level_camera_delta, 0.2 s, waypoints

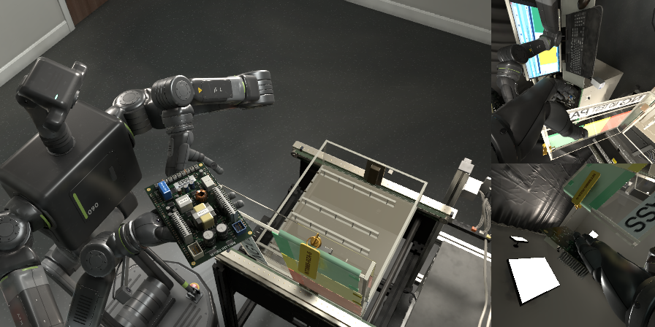R -124 718 482, 46 -88 13, 85 47 24, 29, tips 54 104 74, 27 144 96, 5 153 102, -18 145 98, -40 123 85. L -134 925 657, 66 69 -30, 61 -26 75, 84, tips 15 3 125, 21 -96 126, 4 -97 125, -12 -97 121, -28 -97 106. Camera 2221, -3 79 61, 100 4 0

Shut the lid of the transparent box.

R500499500500500500499t500500500i500499500m500500500r500499501l499500500 L498509484504500493501t500500500i500500500m500500500r500500500l500500500
